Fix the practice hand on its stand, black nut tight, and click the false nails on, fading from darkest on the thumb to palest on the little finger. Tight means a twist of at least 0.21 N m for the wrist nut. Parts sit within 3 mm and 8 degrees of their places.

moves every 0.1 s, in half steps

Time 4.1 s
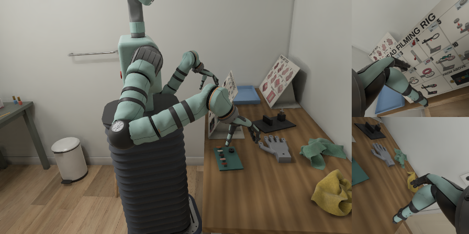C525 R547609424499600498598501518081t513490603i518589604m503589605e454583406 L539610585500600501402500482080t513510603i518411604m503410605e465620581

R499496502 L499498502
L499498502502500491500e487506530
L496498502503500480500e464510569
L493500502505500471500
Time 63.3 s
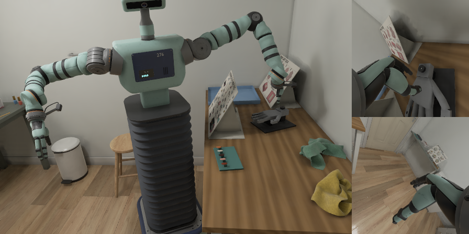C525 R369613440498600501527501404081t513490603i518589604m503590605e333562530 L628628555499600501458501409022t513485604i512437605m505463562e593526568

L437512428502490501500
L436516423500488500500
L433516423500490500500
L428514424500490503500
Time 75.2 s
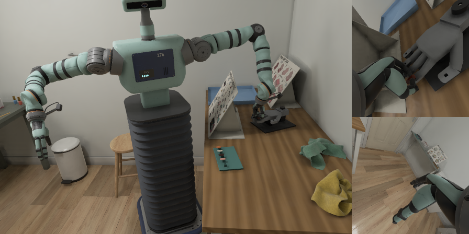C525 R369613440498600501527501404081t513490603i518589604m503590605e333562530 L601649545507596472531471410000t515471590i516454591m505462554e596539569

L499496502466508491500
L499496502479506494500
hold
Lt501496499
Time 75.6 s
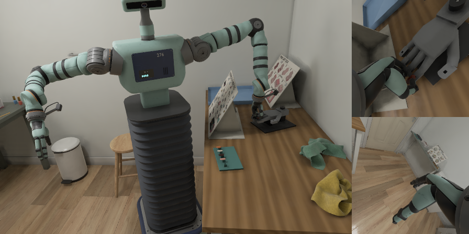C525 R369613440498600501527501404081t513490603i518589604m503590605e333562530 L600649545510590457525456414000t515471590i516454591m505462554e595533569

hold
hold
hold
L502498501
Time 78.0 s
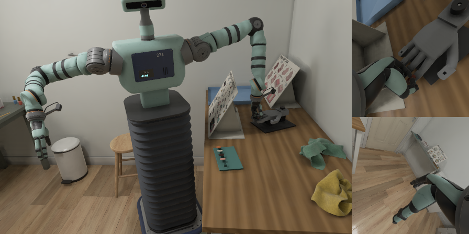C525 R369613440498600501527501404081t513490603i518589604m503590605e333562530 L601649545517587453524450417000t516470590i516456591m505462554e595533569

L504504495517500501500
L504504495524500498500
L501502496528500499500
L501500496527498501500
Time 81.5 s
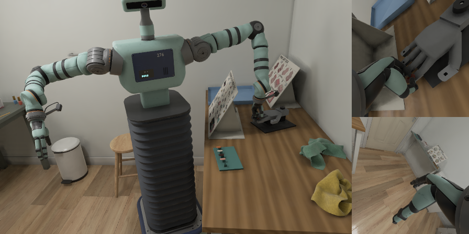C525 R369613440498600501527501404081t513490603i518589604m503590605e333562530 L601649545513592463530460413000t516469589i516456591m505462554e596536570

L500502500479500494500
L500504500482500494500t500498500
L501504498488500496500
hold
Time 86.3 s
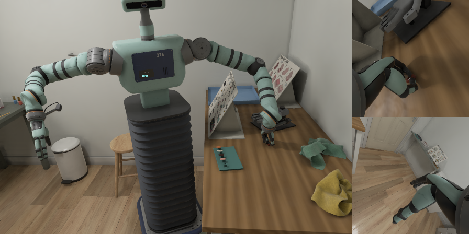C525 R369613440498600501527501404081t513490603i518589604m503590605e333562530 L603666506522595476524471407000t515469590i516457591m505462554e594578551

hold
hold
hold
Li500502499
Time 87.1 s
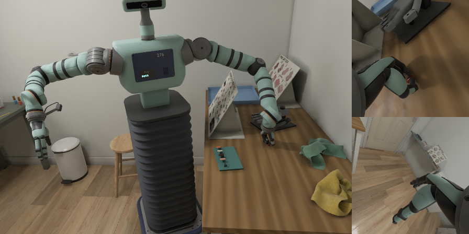C525 R369613440498600501527501404081t513490603i518589604m503590605e333562530 L603666505523595477523472407000t515470590i516456591m505462554e594579550

Lt500503500i500497500
Lt500504500i500496500
Lt499509500i498486500m500501504
Lt499507501i498485500m500501506
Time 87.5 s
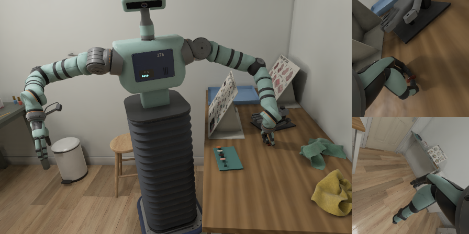C525 R369613440498600501527501404081t513490603i518589604m503590605e333562530 L603666505523595477523472407005t515475590i516451590m505463555e594579550

Lt499504500i497485500m500501506
Li498490501m500500504
L500496503i498493501
L500492503
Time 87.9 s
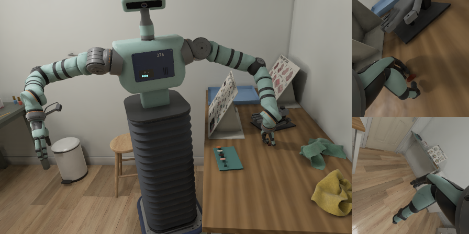C525 R369613440498600501527501404081t513490603i518589604m503590605e333562530 L603666505523595477523472407015t514479590i514438590m505464561e595578550

L499486502508498496500i499499501m500500501
L496482499519498492500i500504501
L494484498525498487500i501506500
L494484498529498485500i501506500
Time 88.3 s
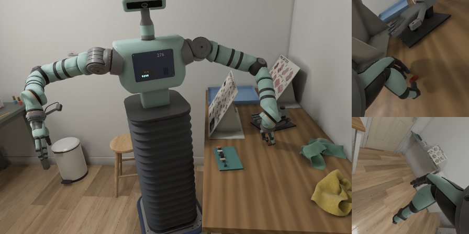C525 R369613440498600501527501404081t513490603i518589604m503590605e333562530 L602663506529595489523482404015t514479590i514439592m505464562e594578545

L495486496525498487500
L495490496520498490500e494496455
L500492500513498493500e497492468
hold
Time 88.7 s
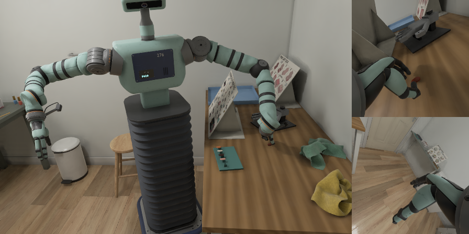C525 R369613440498600501527501404081t513490603i518589604m503590605e333562530 L601661505536593504524495403013t514479590i514443591m505464562e593577536

hold
L506492492495496526500t500502500i500498500
L512488484492494552500
L513496483492494552500t500501500
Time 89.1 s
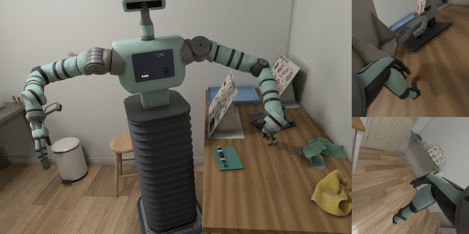C525 R369613440498600501527501404081t513490603i518589604m503590605e333562530 L602660503517598503527498404015t514480590i514442592m505464562e594576536

L512508484492494539500
L506508489494498521500
L501500498498500506500
hold
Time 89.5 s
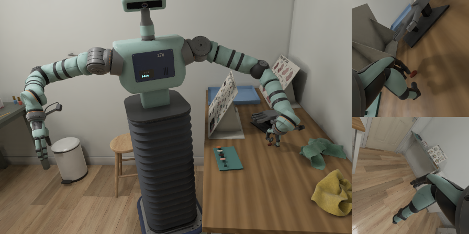C525 R369613440498600501527501404081t513490603i518589604m503590605e333562530 L604662501498600499529500404015t514480590i514441592m505464562e593577534

hold
L500504503
L501510506
L501506506
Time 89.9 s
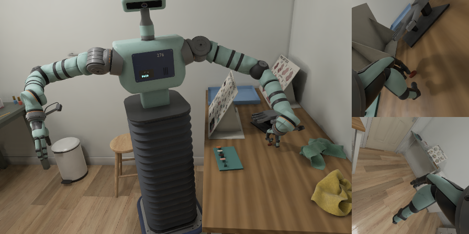C525 R369613440498600501527501404081t513490603i518589604m503590605e333562530 L604663501499600499529500404015t514480590i514441592m505464562e593578534

L500500503
hold
hold
L500498500
L500502500
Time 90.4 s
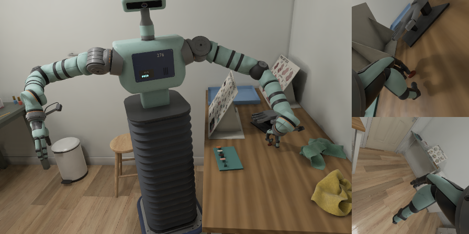C525 R369613440498600501527501404081t513490603i518589604m503590605e333562530 L604664501499600499529500404015t514480590i514441592m505464562e593579534

L500504500
L500504503
L500504503
L499498502
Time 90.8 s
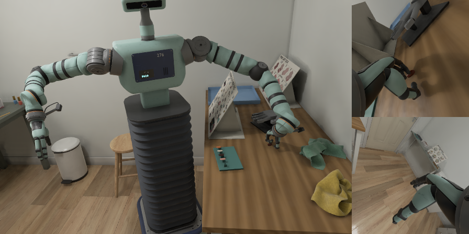C525 R369613440498600501527501404081t513490603i518589604m503590605e333562530 L604665501499600499529500404015t514480590i515442591m505464562e592579533

Li499499501
hold
hold
hold
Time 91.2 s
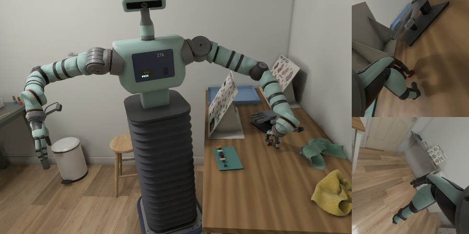C525 R369613440498600501527501404081t513490603i518589604m503590605e333562530 L604665501499600499529500404015t514480590i514441592m505464562e592579533

hold
hold
L499498504
L499498507
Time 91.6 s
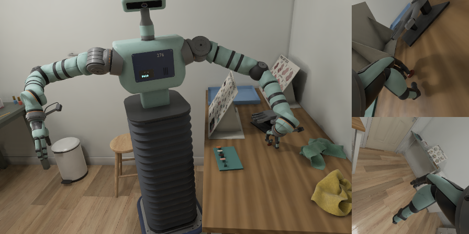C525 R369613440498600501527501404081t513490603i518589604m503590605e333562530 L604665502499600499529500404015t514480590i514441592m505464562e592579533

L501498508
L498498509
L497498510
L497498510
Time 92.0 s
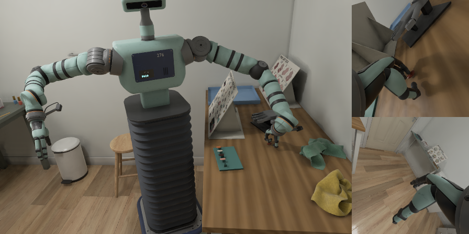C525 R369613440498600501527501404081t513490603i518589604m503590605e333562530 L603664504499600499529500404015t514480590i514441591m505464562e593579535

L499492507
L499482504
L498476503
L498474503
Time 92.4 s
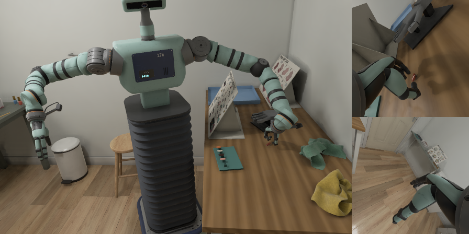C525 R369613440498600501527501404081t513490603i518589604m503590605e333562530 L603661504499600499529500404015t514480590i514441592m505464562e594576537

L500482503
hold
hold
hold
L492498507510502465500i500501499
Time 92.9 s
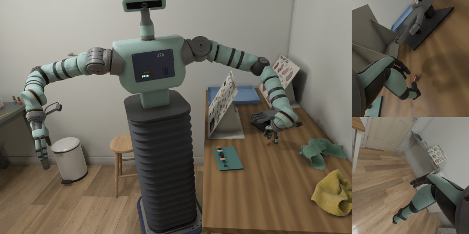C525 R369613440498600501527501404081t513490603i518589604m503590605e333562530 L603660504499600499529500404015t514480590i514441592m505464562e595575538

L486500512520502432500t500494499i501506498m500500499
L486508512519502433500t500498500i500502500m500499500
L490514510515502448500t500495499i500504499m500500499
L495508506508502471500t501489496i502510496m500500498e489510471
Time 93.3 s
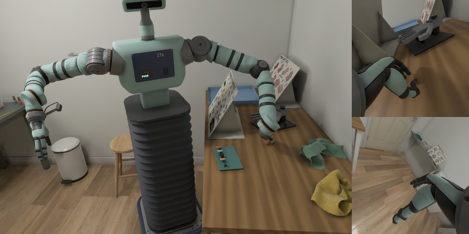C525 R369613440498600501527501404081t513490603i518589604m503590605e333562530 L601661507543589512527499404010t514477590i514444591m505463562e592578532

L499502504503500490500t500501500i500502500m500500501
L500498503501500498500i499497502
hold
L499498502t500503501
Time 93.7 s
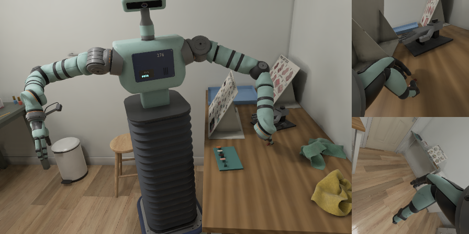C525 R369613440498600501527501404081t513490603i518589604m503590605e333562530 L601662507548587513527499404009t514476590i514445592m505463563e592578530

L500504500i500499500
L502510501
L502514501e496504489
L502514501e495504486
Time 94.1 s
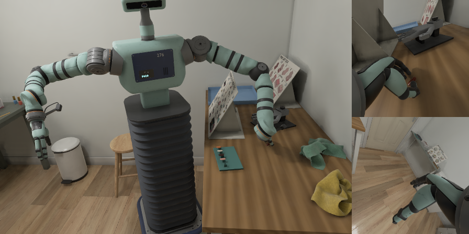C525 R369613440498600501527501404081t513490603i518589604m503590605e333562530 L601664507547587513527500404011t514477590i514444592m505463563e591579529

L502512501
L500508500
L499504502
hold
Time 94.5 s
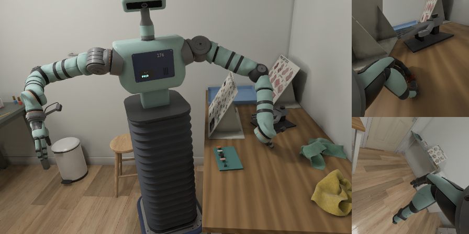C525 R369613440498600501527501404081t513490603i518589604m503590605e333562530 L602667507547587513527500404011t514477590i514444592m505463563e590580528

hold
hold
Lt500495500i500505500
hold
Li500505500
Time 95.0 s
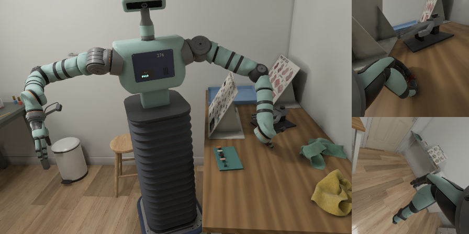C525 R369613440498600501527501404081t513490603i518589604m503590605e333562530 L602667507547587513527499404005t514474590i515448592m505463563e590580528

Li500505500
Li500505500
Lt500502500i500501499
Lt501500499i501502498m500500498
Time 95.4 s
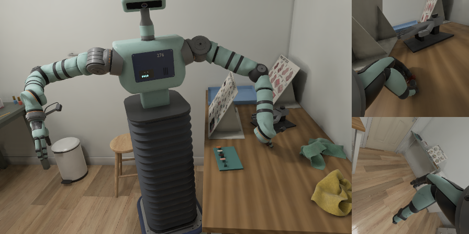C525 R369613440498600501527501404081t513490603i518589604m503590605e333562530 L602667507547587513527499404005t514474590i515451592m505463563e590580528

Lt501498499m500500497
Lt501496499i501504499
Lt500497499m500500497
Lt500497499
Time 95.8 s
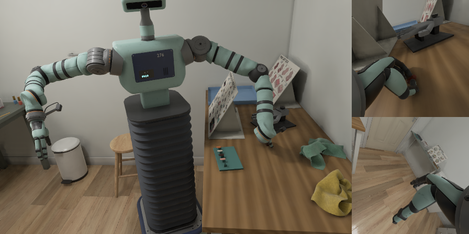C525 R369613440498600501527501404081t513490603i518589604m503590605e333562530 L602667507547587513527499404002t515473590i516452591m505463559e590580528

Lt500496499i500503499m500500497
Li500504499
Lm500500497
hold
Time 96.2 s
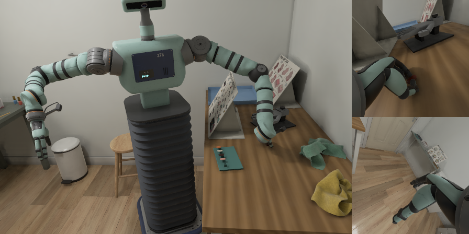C525 R369613440498600501527501404081t513490603i518589604m503590605e333562530 L602667507547587513527499404002t515473590i515453591m505463556e590580528

L500498500t500498499i500502499m500500499
Lt500500499i500500499m500500502
Lt500501500i500499500m500500502
Lt500502500i500498500
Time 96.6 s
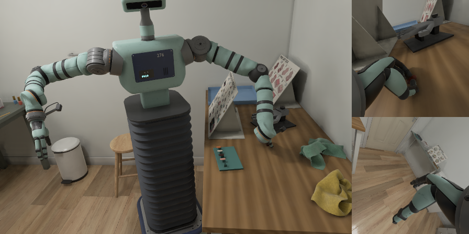C525 R369613440498600501527501404081t513490603i518589604m503590605e333562530 L601667507547587513527499404003t515474590i515452591m505463557e590580528

Lt500503500i500497500
Lt500503500i500497500
Lt500503500i499494500m500500502
Lt500501500m500500503
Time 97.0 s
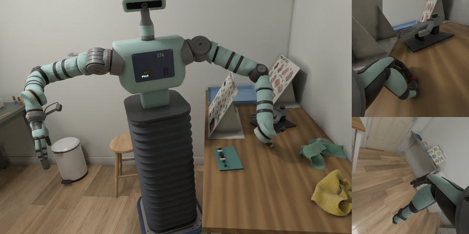C525 R369613440498600501527501404081t513490603i518589604m503590605e333562530 L602667507547587513527499404009t515477590i515447591m505463558e590580528

Li499496500m500500504
hold
L502498501502498501500m500500502
L500496500506496502500
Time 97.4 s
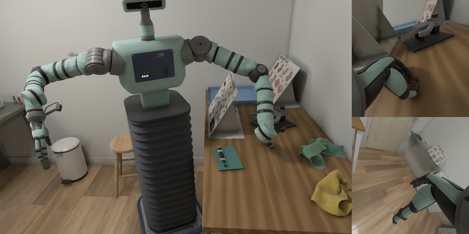C525 R369613440498600501527501404081t513490603i518589604m503590605e333562530 L602667507547587514528501404010t515477590i514444591m505463562e590581527

L498496499509494502500m500500501
L500496500510494503500
L500496500508496503500
hold
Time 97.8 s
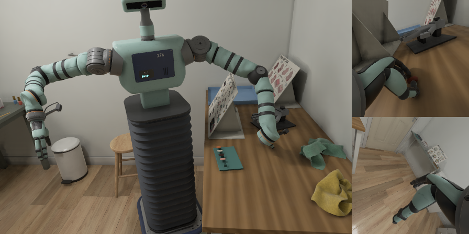C525 R369613440498600501527501404081t513490603i518589604m503590605e333562530 L602666507544587521531507405010t515477590i514444591m505463562e588582524

hold
L502480494493510522500t499503500i499497500
L504466485484520546500
L507468485481522551500i500497500
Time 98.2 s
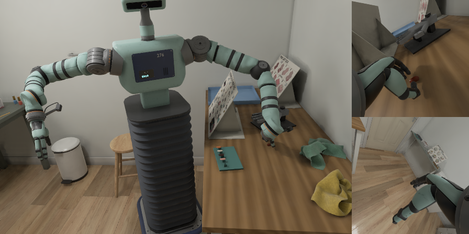C525 R369613440498600501527501404081t513490603i518589604m503590605e333562530 L602662504526596511521506402014t514479590i514442591m505463562e592577527

L507478488482520549500
L505492486485516542500
L504500485490512530500
L502500491495506514500
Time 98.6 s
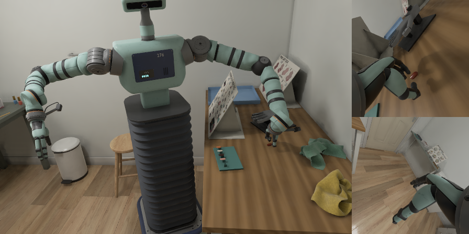C525 R369613440498600501527501404081t513490603i518589604m503590605e333562530 L602661501499600500509500400015t514480590i514441591m505463562e594573531

hold
hold
hold
L500506503
L500512503
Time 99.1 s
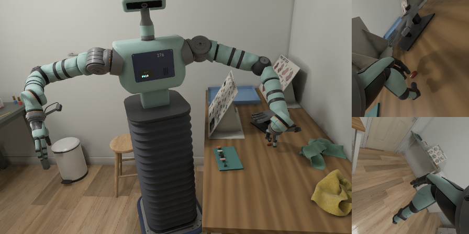C525 R369613440498600501527501404081t513490603i518589604m503590605e333562530 L602662501499600500509500400015t514480590i514441591m505463562e594573531

L500508503
L499500502499500502500
L499498502
L499498502500500500500
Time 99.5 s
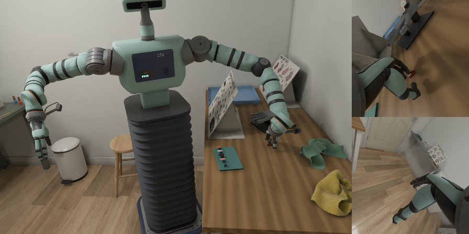C525 R369613440498600501527501404081t513490603i518589604m503590605e333562530 L602664501498600500509500400015t514480590i514441591m505463562e594574531

hold
L499500502
L499504502
L500504500
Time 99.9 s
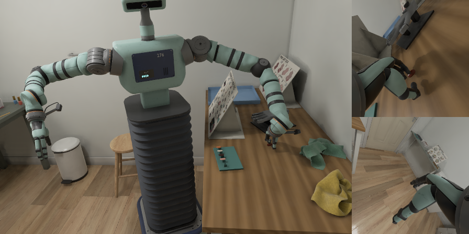C525 R369613440498600501527501404081t513490603i518589604m503590605e333562530 L602665501498600500509500400015t514480590i514441591m505463562e593575531

L502504501
L500504503
L499496502
hold
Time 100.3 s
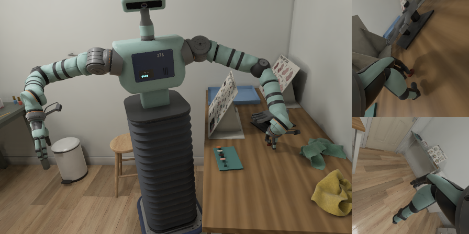C525 R369613440498600501527501404081t513490603i518589604m503590605e333562530 L602665501499600500509500400015t514480590i514441591m505463562e593575530

L502498501
hold
hold
hold
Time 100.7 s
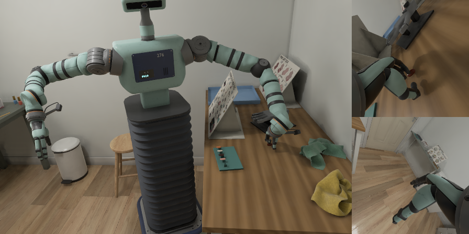C525 R369613440498600501527501404081t513490603i518589604m503590605e333562530 L602665501499600500509500400015t514480590i514441591m505463562e593575531

L501498506i499500501
hold
L501498508
L501500511
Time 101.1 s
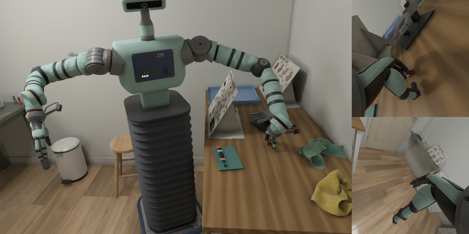C525 R369613440498600501527501404081t513490603i518589604m503590605e333562530 L602665502499600500509500400015t514480590i514442591m505463562e593575531

L501500511
L500498510
L501492508
L501484508i499498500
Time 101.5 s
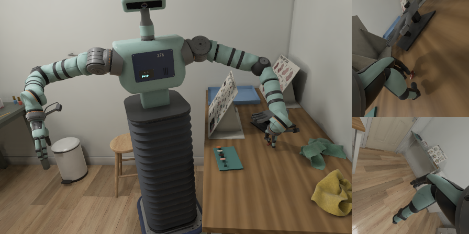C525 R369613440498600501527501404081t513490603i518589604m503590605e333562530 L602664504499600500509500400015t514480590i514441592m505463562e594574533

L499476504i500499500
L498474503
L499482502
L499492502
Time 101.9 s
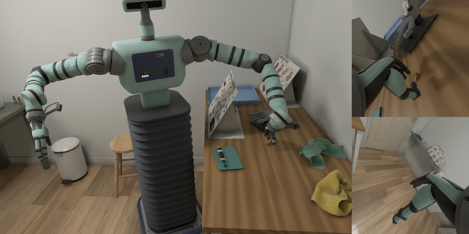C525 R369613440498600501527501404081t513490603i518589604m503590605e333562530 L602660504499600500509500400015t514480590i514440592m505463562e596571535

hold
hold
L498496509511488466500t501498500i501503499
L495498514520476432500
L495506514520476432500t501491497i501509496m500500498
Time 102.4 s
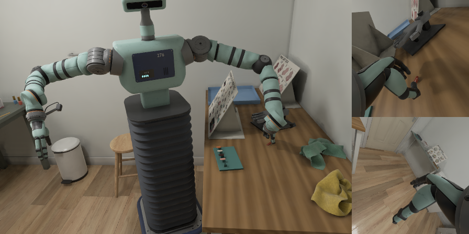C525 R369613440498600501527501404081t513490603i518589604m503590605e333562530 L602660506523597508518504402013t514479590i515442591m505463562e594572531

L497514513516480447500t500499500i500501500m499500500
L498510509508490471500t500493498i501507498m500500499
L499502504502496491500t500503502i500497502m500500501
L500498503501500498500
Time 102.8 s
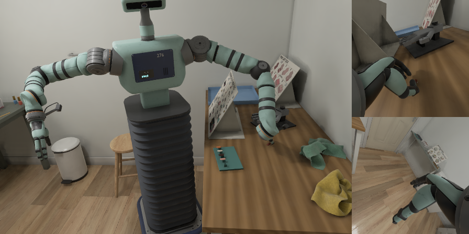C525 R369613440498600501527501404081t513490603i518589604m503590605e333562530 L602662508545587519529505404005t515473589i515448590m505463561e591577527

Li499496502
L499498502
L499498502
hold
L502500501
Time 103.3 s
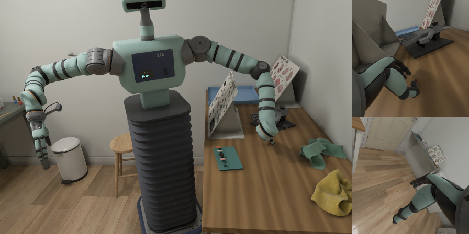C525 R369613440498600501527501404081t513490603i518589604m503590605e333562530 L602662508546587519528506404011t515477591i514444592m505463562e591577526

L500508500
L500512500
L500512500
L500512500
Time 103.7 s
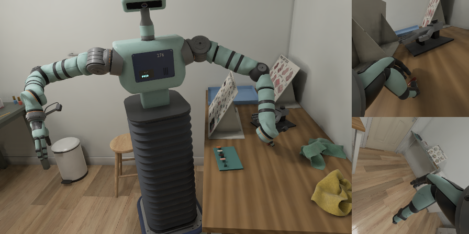C525 R369613440498600501527501404081t513490603i518589604m503590605e333562530 L602665508546587519528506404011t515477591i514444592m505463562e590579525

L499510502
L499506502
L500502503
hold
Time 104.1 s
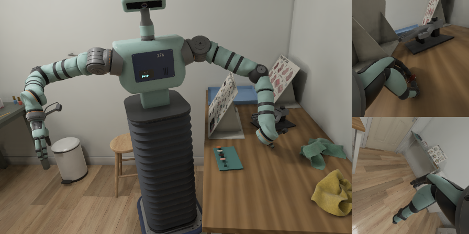C525 R369613440498600501527501404081t513490603i518589604m503590605e333562530 L602667508546587519528506404011t515477591i514444592m505463562e589580525

hold
hold
Lt500495500i501505500
hold
Li501505500
